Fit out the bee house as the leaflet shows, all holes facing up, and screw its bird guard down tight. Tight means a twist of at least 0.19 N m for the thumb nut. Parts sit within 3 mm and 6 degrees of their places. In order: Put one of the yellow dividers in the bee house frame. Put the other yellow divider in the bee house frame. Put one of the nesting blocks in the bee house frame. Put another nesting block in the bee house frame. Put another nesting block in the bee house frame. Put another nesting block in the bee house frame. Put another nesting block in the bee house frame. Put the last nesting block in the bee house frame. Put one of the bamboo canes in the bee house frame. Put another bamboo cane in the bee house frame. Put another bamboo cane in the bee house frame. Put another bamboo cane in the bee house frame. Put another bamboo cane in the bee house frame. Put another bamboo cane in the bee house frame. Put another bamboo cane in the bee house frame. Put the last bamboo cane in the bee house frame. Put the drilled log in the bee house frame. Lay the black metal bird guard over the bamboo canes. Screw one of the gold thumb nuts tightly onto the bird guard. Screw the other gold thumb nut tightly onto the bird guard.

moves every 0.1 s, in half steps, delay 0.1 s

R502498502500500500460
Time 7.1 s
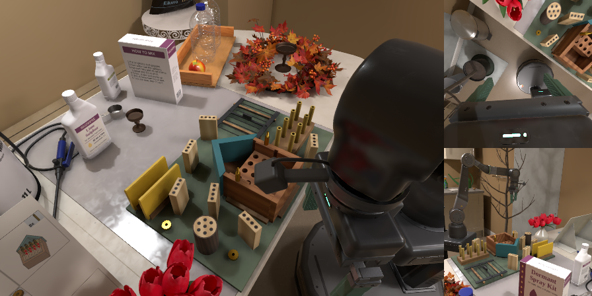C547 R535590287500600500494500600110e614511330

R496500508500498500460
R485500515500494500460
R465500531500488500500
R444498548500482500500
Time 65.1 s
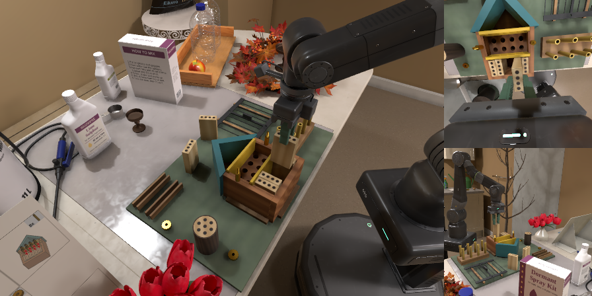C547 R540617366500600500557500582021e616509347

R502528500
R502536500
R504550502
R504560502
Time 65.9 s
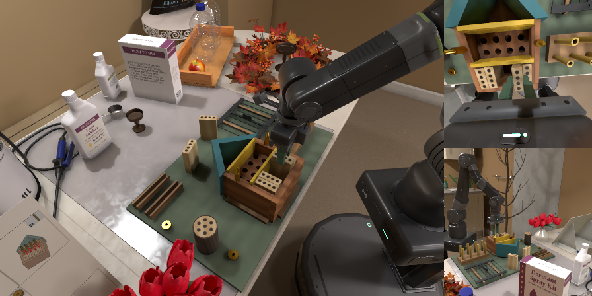C547 R540637366500600500557500582021e603512348

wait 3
R502500500500500500515
R502500500500500500509
hold
hold
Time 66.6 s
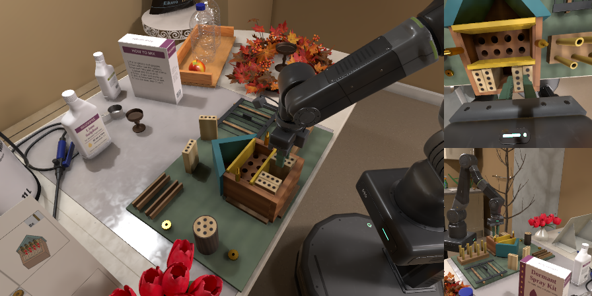C547 R540638366500600500557500582021e602513348

hold
hold
R496492500500504500507
R490482502500508500500
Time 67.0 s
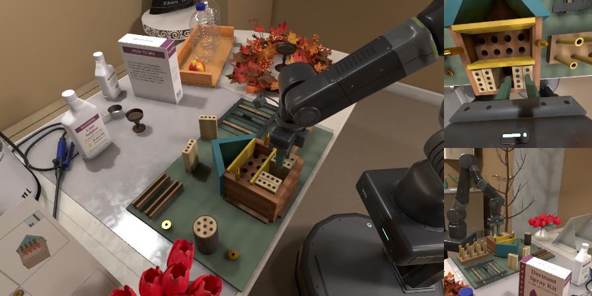C547 R540638366500600500557500582030e602513348

R468476509500520500500
R435474520500538500500
R405482527500556500500
R387490532500566500500
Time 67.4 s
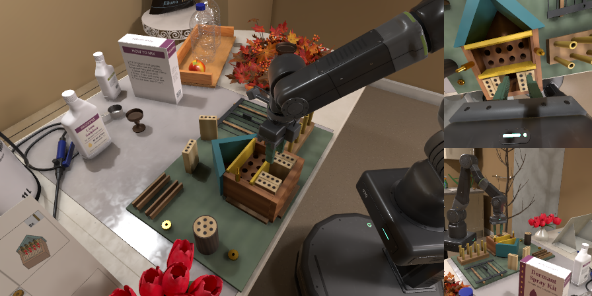C547 R533634368500600500570500572037e599514349

R379496534500572500500
R379498534500572500500
R381500532502572502500
R381500532502572502500
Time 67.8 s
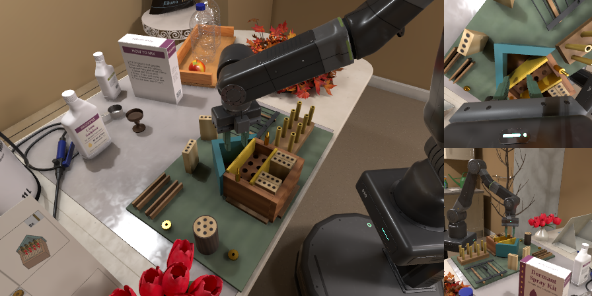C547 R504632377501600500598499520037e575525353

R389502532500568502500
R403504531500560502500
R429508521500544502500
R460512511500524502500
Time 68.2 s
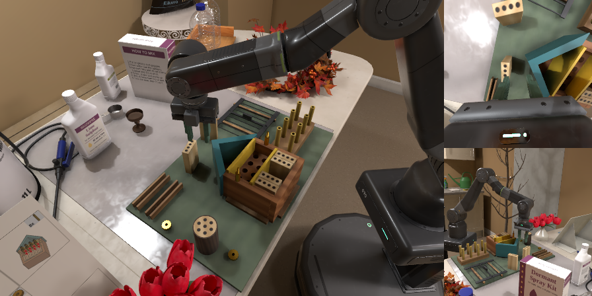C547 R483633384501600500597499477037e562536357

R484516503502510502500
R496518500502504502500
R500516498
R502508498
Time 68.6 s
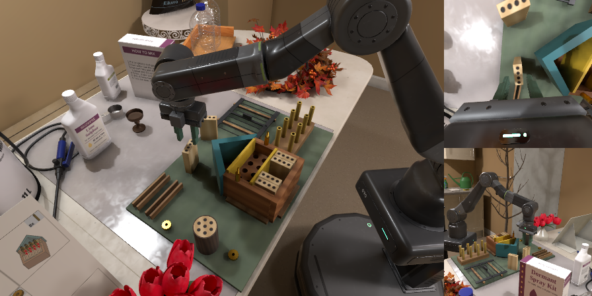C547 R477637385500600500594500465037e557541358

hold
hold
hold
R502508500
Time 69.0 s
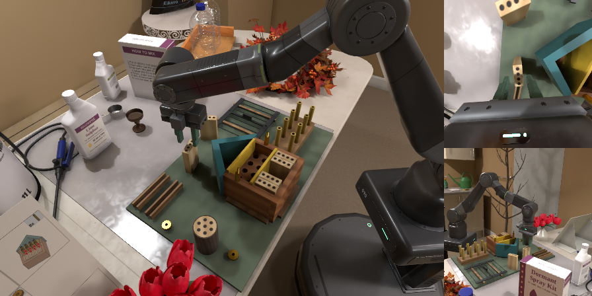C547 R477638385500600500594500465037e557541358

R502518500500498500500
R502524500
R502520498
R502512498
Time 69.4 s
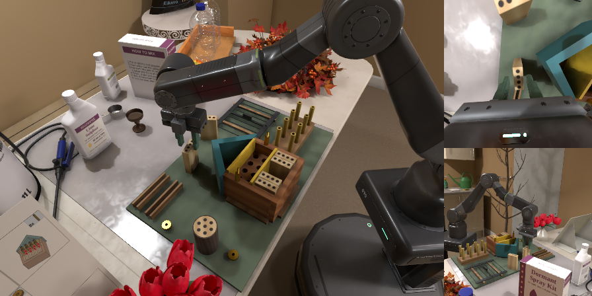C547 R477642385500600500594500466037e556542358

hold
hold
R502498500500500500464
hold
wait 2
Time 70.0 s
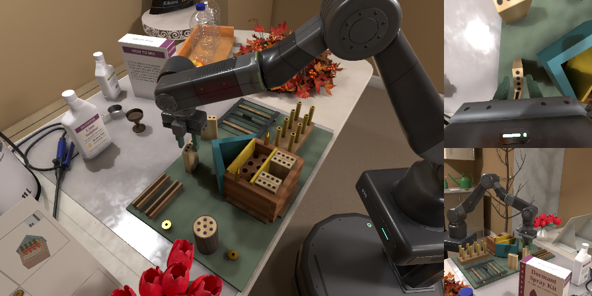C547 R477643385500600500594500466034e555543358

hold
hold
R502496498
R502488498
R502474500
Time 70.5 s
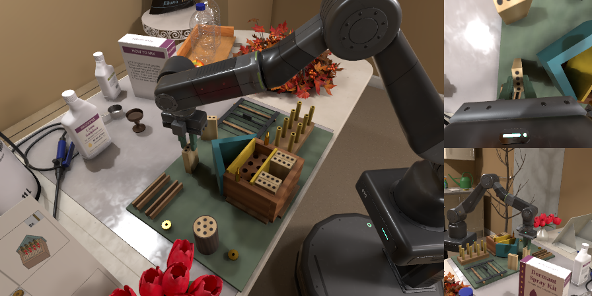C547 R477643385500600500594500466021e555543358

R502452500
R502434500
R500430500
R500438500
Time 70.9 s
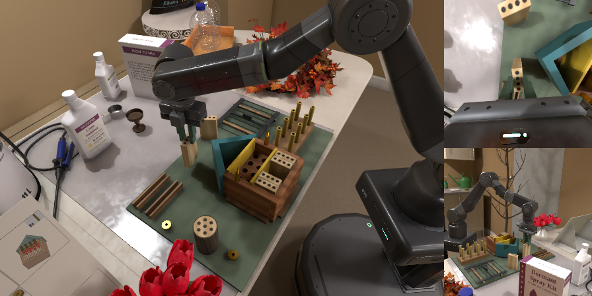C547 R477634385500600500594500466021e558540357

R502462498
hold
hold
hold
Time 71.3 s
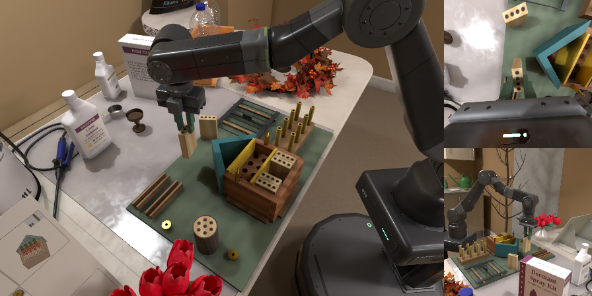C547 R477626385500600500594500466021e560538357

R508470496500496500500
R522442491500486500500
R551434476500468500500
R579448463500450500500
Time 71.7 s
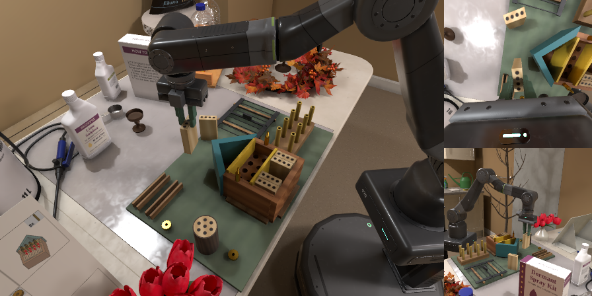C547 R480618384500600500596500473021e563535356

R596466455500438500500
R606484452500434500500
R610496452500432498500
R610498452500432498500
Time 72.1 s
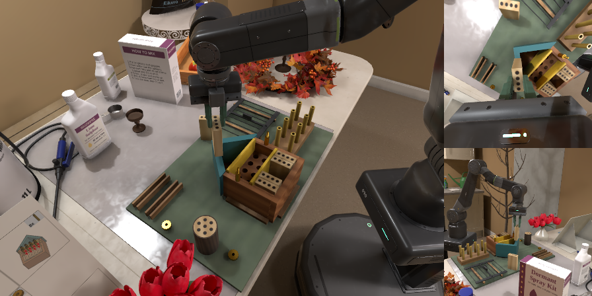C547 R501612374499600500598501520021e582521351

R610500452500432498500
R608500452500432498500
R596500457498438498500
R579500465498448500500
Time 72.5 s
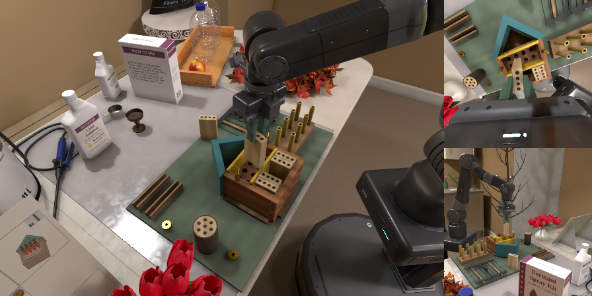C547 R524613363500600501575500566021e602512347

R557500476500464500500
R535502485500478498500
R514510493
R504514498500498500500
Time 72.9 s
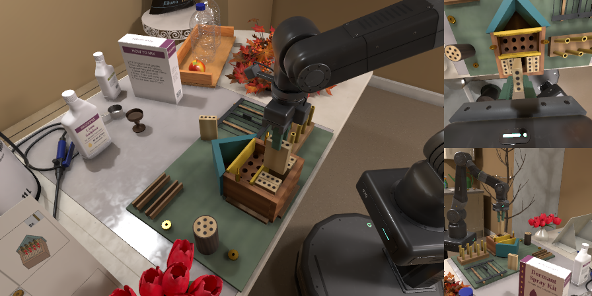C547 R534614358500600500557500582021e614509346

R500510500
hold
hold
hold
R502506500
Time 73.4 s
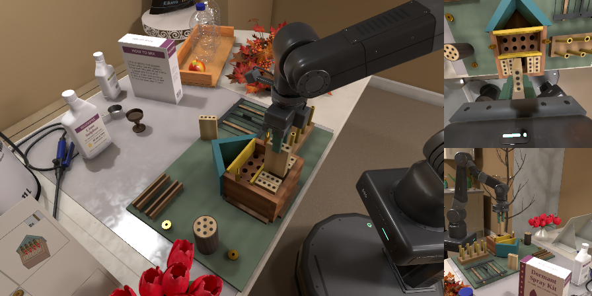C547 R534615358500600500557500582021e613510346

R500512500
R500518500
R502522500
R502530498
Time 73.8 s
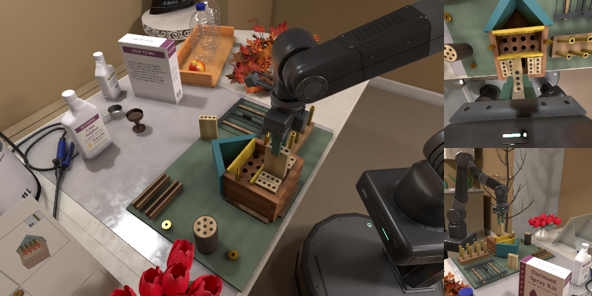C547 R534618358500600500557500582021e612510346

R500540498
R500552496
R500558496
R498554498
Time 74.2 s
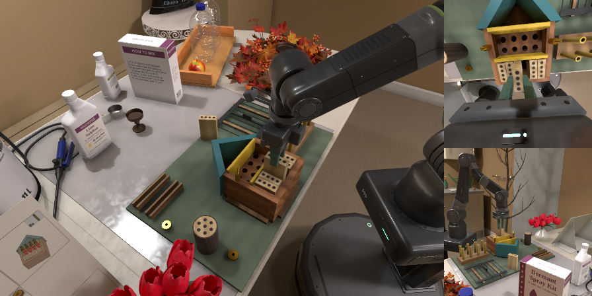C547 R534630357500600500557500582021e604512345

R500546500
R502532500
R502518500
R502508500
